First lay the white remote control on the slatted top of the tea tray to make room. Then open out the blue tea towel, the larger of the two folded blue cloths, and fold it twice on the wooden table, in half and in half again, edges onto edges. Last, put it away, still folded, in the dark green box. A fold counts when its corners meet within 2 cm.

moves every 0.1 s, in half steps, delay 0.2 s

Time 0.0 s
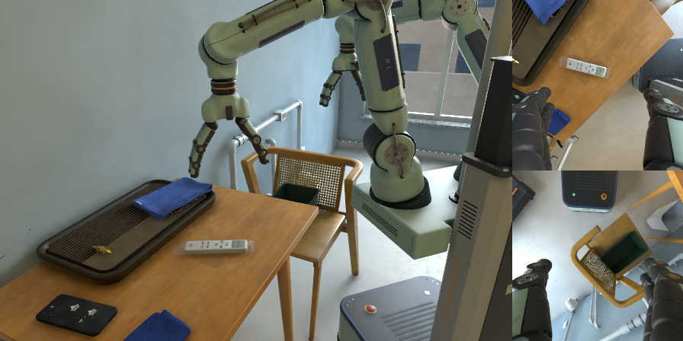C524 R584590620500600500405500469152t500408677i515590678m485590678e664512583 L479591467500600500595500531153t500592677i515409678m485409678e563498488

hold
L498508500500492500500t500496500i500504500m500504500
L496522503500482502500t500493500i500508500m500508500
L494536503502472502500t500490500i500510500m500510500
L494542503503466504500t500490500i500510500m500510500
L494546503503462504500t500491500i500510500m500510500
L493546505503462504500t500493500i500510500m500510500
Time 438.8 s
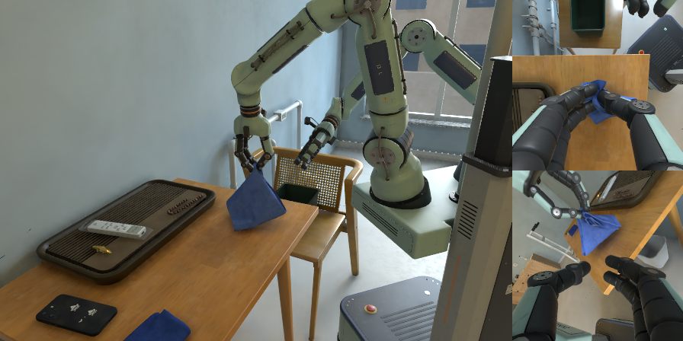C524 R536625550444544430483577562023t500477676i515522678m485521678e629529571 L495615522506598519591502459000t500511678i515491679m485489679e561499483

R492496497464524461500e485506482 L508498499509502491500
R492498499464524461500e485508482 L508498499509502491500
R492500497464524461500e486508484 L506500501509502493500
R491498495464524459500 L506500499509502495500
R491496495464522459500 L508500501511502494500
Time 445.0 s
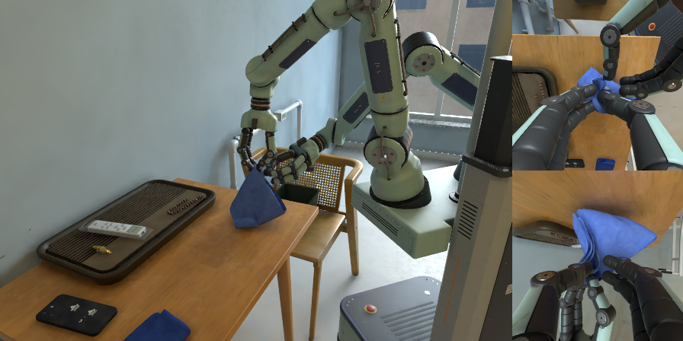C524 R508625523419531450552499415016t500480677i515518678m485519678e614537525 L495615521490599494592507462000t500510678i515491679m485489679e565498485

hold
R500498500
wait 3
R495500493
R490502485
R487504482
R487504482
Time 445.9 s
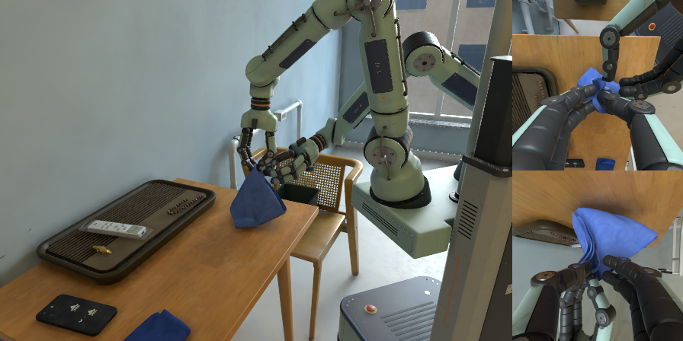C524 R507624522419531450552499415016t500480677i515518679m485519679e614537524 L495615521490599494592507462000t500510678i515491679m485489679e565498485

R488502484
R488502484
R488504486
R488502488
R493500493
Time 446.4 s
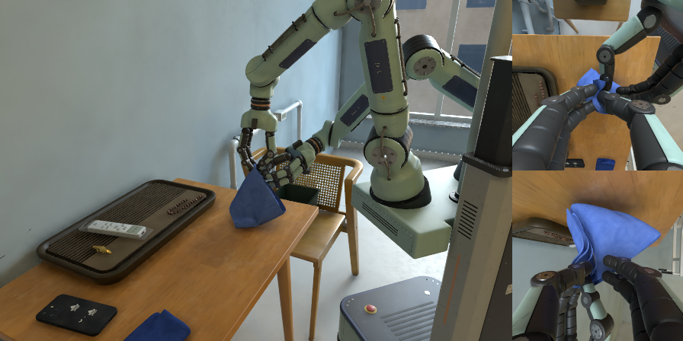C524 R504625518419531450552499415016t500480677i515518679m485519679e613539523 L495615521490599494592507462000t500511678i515491679m485489679e565498485

hold
R500500500
hold
Rt500501500
hold
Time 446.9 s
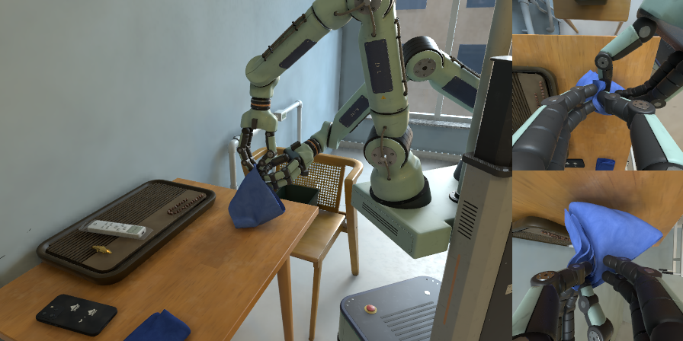C524 R502625517419531450552499415016t500480677i515518679m485519679e613540522 L495615521490599494592507462000t500511678i515491679m485489679e565498485

R500500502t500499500i500501500m500501500
R505504509t500495500i500505500m500504500
R510506517t500491500i500507500m500507500e500502502
R511506523
R507506521500498502500t500497500
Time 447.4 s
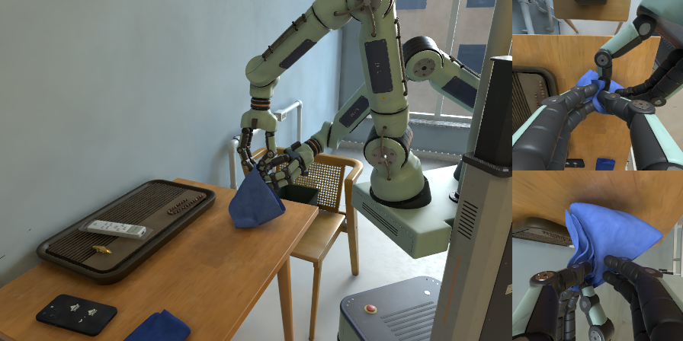C524 R503626518419531450552499415021t500478677i515521678m485521678e613540522 L495615521490599494592507462000t500511678i515491679m485489679e565498485

R497504521501492504500
R486504516499486504500
R480504515497484505500
R482502513497484505500
R491500509498490502500
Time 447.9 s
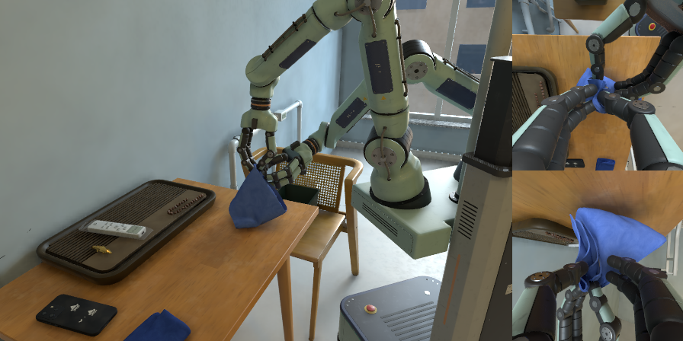C524 R502627522422529445558500418030t500473677i515525679m485526679e611542528 L495615521490599494592507462000t500510678i515491679m485489679e565498485

hold
hold
hold
hold
hold
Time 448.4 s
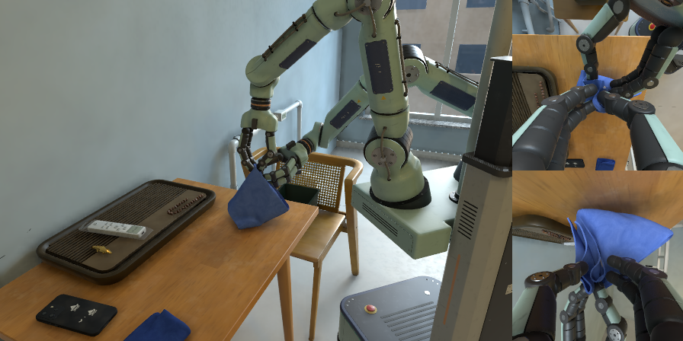C524 R501627524425528440562500422030t500473677i515525679m485526679e608546533 L495615521490599494592507462000t500510678i515491679m485489679e565498485

hold
hold
hold
R495500497500492500500
R491502491500482500500
R486504490500478500500
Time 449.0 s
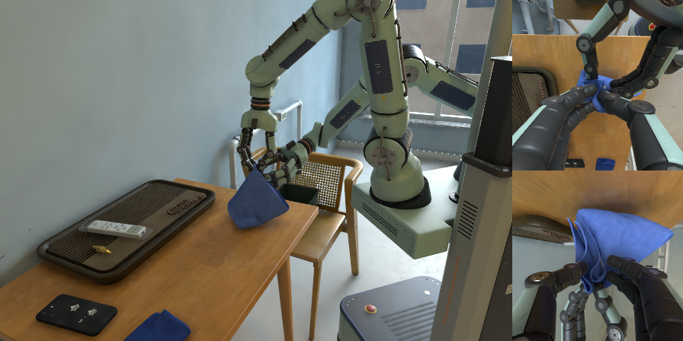C524 R500627523426528439564500423030t500473677i515525679m485526679e608547534 L495615521490599494592507462000t500510678i515491679m485489679e565498485

R486502488500478500500
R488500489500480500500
R491502491500482500500
hold
R500500498500496500500
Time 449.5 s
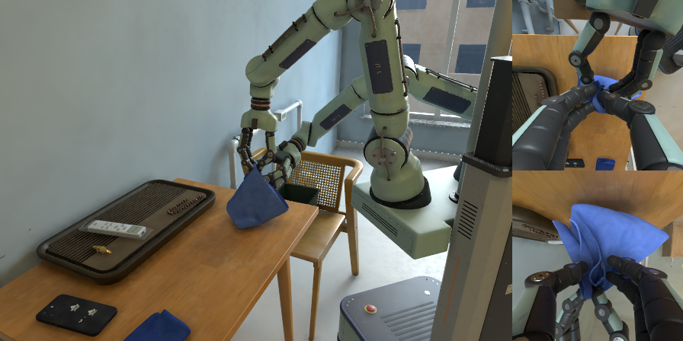C524 R498628521437528427576500435030t500473677i515525679m485526679e605553539 L495615521490599494592507462000t500511678i515491679m485489679e565498485

hold
hold
hold
hold
hold
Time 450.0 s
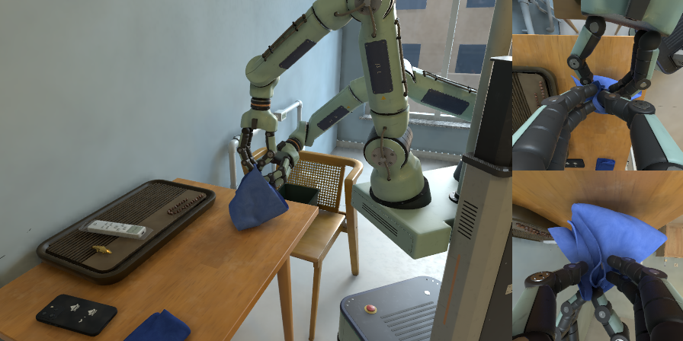C524 R497628520439528425578500437030t500473677i515525679m485526679e604556541 L495615521490599494592507462000t500511678i515491679m485489679e565498485

hold
hold
hold
hold
hold
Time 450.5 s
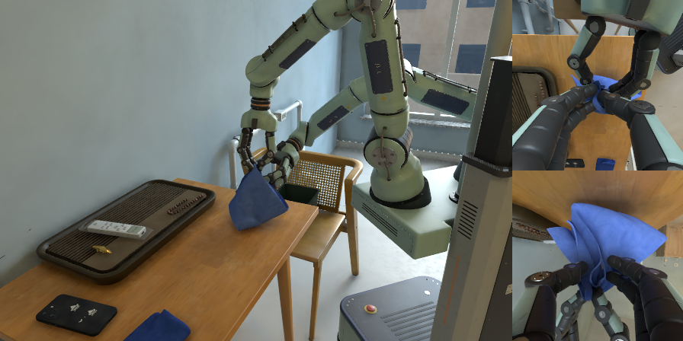C524 R497628520439528425578500437030t500473677i515525679m485526679e604556541 L495615521490599494592507462000t500511678i515491679m485489679e565498485

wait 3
Rt500504500i500496500m500496500
Rt500505500i500494500m500494500
Rt500505500i500494500m500494500
Rt500505500i500494500m500494500
Rt500505500i500494500m500494500
Rt500505500i500494500m500494500
Rt500505500i500493500m500493500
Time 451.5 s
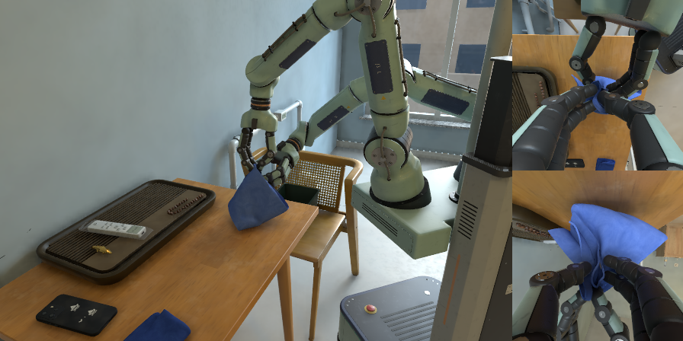C524 R497628520439528425578500437017t500479677i515518679m485519679e604556541 L495615521490599494592507462000t500511678i515491679m485489679e565498485

Rt500506499i500493499m500493499
Rt500506500i500493499m500493499
Rt500505500i500494499m500493499
Rt500505500i500495500
Rt500506499i500495500m500493499
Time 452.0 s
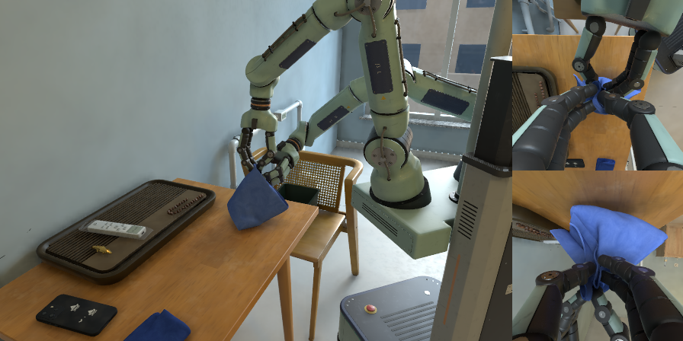C524 R497628520439528425578500437001t500486677i515509678m485511679e604556541 L495615521490599494592507462000t500511678i515491679m485489679e565498485

Rt500503499i500499500m500497499
Rt500506497i500496498m500493497
Rt500510496i500493497m500491496
Rt500511496i500492497m500489496
Rt500511496i500492497m500490496
hold
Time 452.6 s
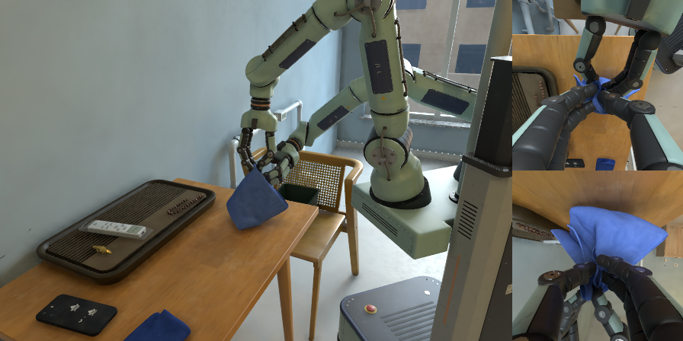C524 R497628520439528425578500437000t500488677i515506679m485510679e604556541 L495615521490599494592507462000t500511678i515491679m485489679e565498485

hold
hold
hold
R500502498
hold
hold
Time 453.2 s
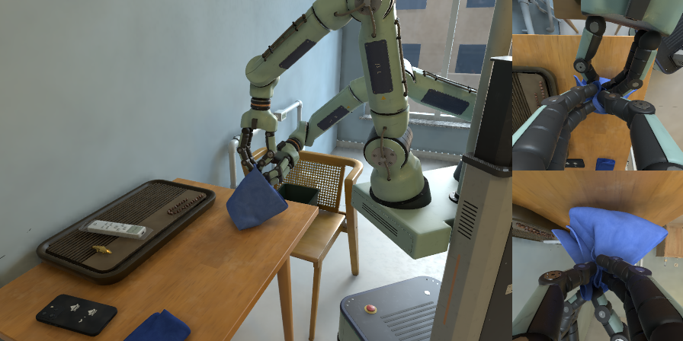C524 R497628520439528425578500437000t500488678i515506679m485510679e604556541 L495615521490599494592507462000t500511678i515491679m485489679e565498485

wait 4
R512500496502502498500 L494498501
R525500492e509476481 L486498500
R531498490504504497500 L484496498
R531500490503504495500 L482494499
R531500492503504495500 L482494499
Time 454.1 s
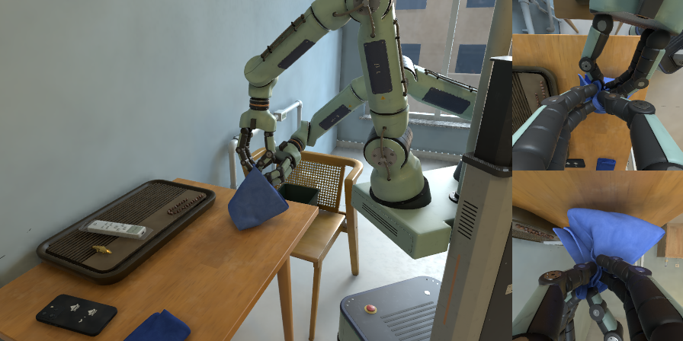C524 R500628520439529426577500436000t500488678i515506679m485509679e605553539 L494615521490599494592507462000t500511678i515491679m485489679e564498485

R531500492504502497500 L484496498
R529498492504502497500 L484498498
R527498492503502495500 L484498498
R517498494 L490498499
hold
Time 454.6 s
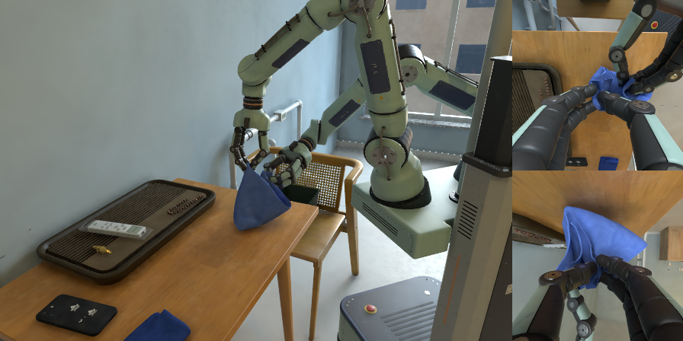C524 R507628517437533429575500434000t500489677i515506679m485509679e608546534 L489614521490599494592507462000t500511678i515491679m485490679e562499486

hold
hold
hold
hold
R503494504502500500500 L491498495502494498500
R507490505 L483496490504488497500
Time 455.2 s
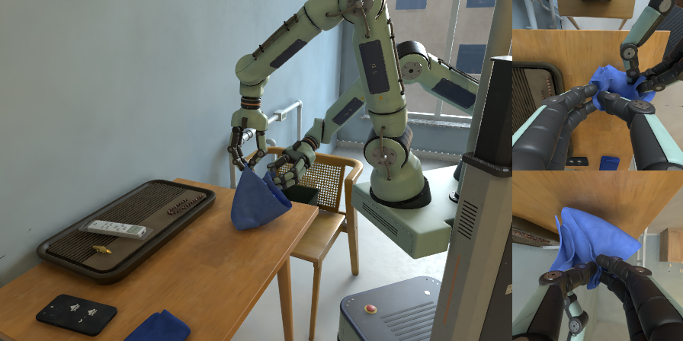C524 R510628516437534430574500433000t500489677i515506679m485509679e610543533 L488614521490599494592507462000t500511678i515491679m485490679e561499487

R507488505504500497500 L478496487503484495500
R507490505 L478496487503482495500
R507488505504500497500 L478496487503482495500
R509490505504500497500 L478494489504484497500
R508488503504500497500 L478494489504484497500
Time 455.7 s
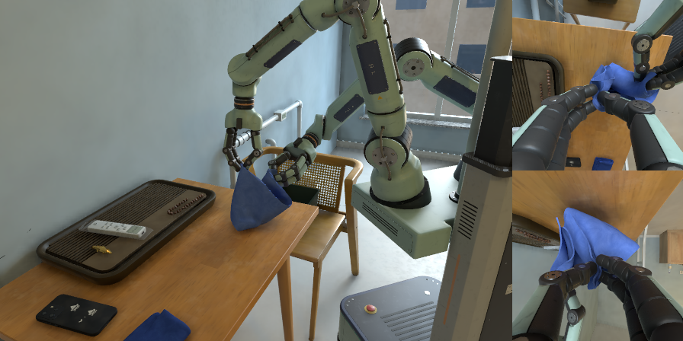C524 R511626518438537431574500433000t500489677i515506679m485509679e611540533 L483613518494600495596505474000t500511678i515491679m485490679e557500488

R509490505501500496500 L478496487503484495500
R507490505501500496500 L476496487503484495500
R507490507504500497500 L478496489503484495500
R507488505504500497500 L480496489504484497500
R507488505e507492489 L481496491504486497500
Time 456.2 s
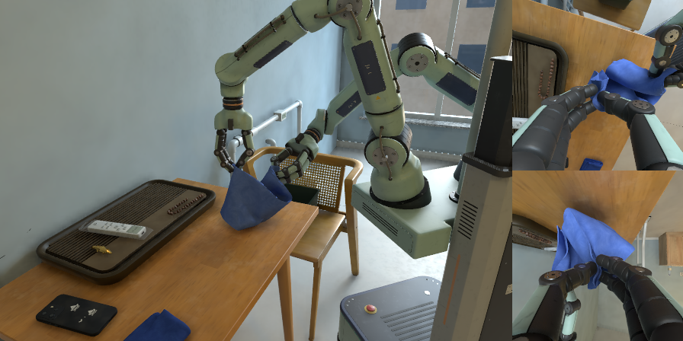C524 R513624519439540432574500433000t500489677i515506679m485509679e614537532 L478612515498600498599502488000t500510678i515491679m485490679e553501490

R505494503502500498500e503496492 L487498494
L495498497
hold
hold
L500500500500498500500
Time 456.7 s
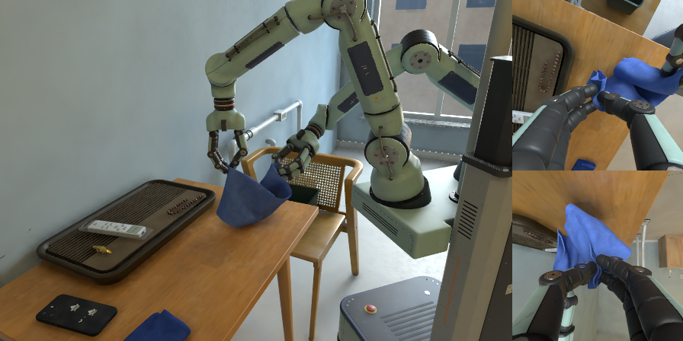C524 R514622520439542433574500433000t500489677i515506679m485509679e615536530 L474612514500600500600500496000t500510678i515491679m485490679e551502491

hold
hold
hold
hold
hold
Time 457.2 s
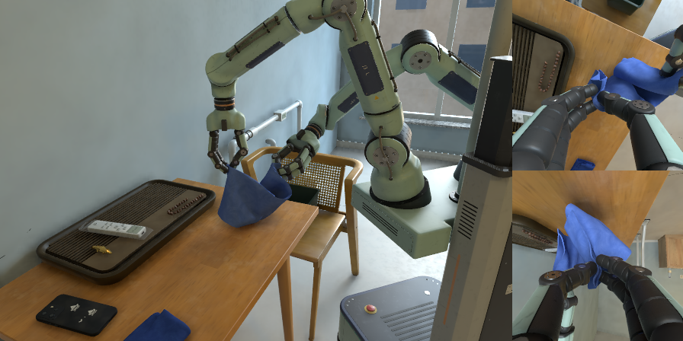C524 R514622520439542433574500433000t500489677i515506679m485509679e614536530 L474612513500600500600500497000t500510678i515491679m485490679e551502491

hold
hold
hold
hold
hold
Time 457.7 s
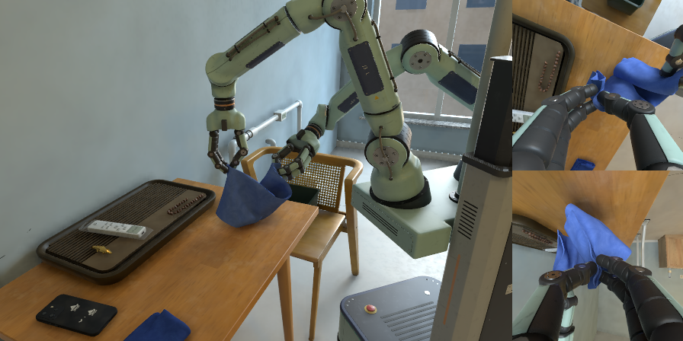C524 R514622520439542433574500433000t500489677i515506679m485509679e614536530 L474612513500600500600500496000t500510678i515491679m485490679e551502491

hold
hold
hold
hold
hold
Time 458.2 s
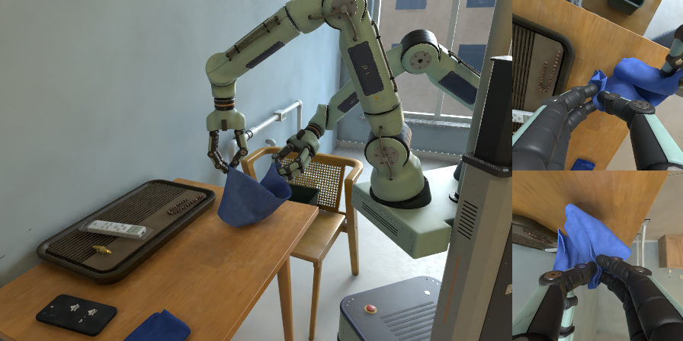C524 R514622520439542433574500433000t500489677i515506679m485509679e614536530 L474612513500600500600500496000t500510678i515491679m485490679e551502491

hold
hold
hold
hold
R500498500 L500500498500498500500
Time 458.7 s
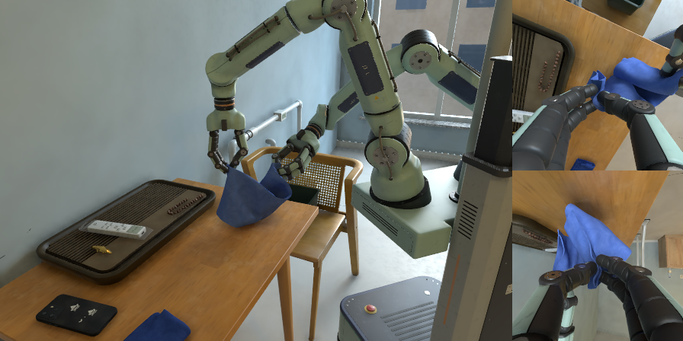C524 R514622520439542433574500433000t500489677i515506679m485509679e615536530 L474612513500600500600500496000t500510678i515491679m485490679e551502491

R498496502 L495498491500488500500
R495494505 L489496481500476500500
R491492509502498500500 L483494468500460500500
R488488512 L478492459500450500500
R486486514502498500500 L473490453500444500500
R488486514502496498500 L473490451500440500500
